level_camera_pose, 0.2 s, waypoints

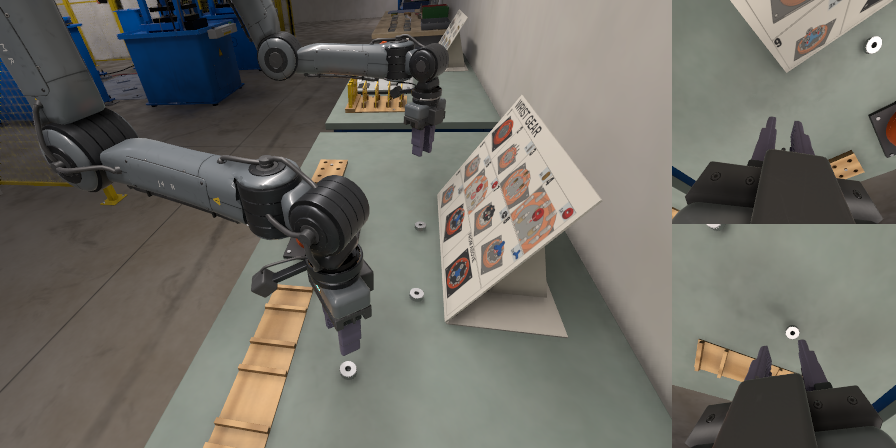R -23 419 304, 0 100 1, 42 1 -91, 40. L 196 386 830, 0 100 0, -82 0 -57, 24. Base. Camera 506, -4 59 80, 100 7 0
R494605326500600501542501409040 L549597457500600500418500443024 B500500500

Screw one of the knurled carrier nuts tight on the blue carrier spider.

R494612322500600500542500409040 L549597458
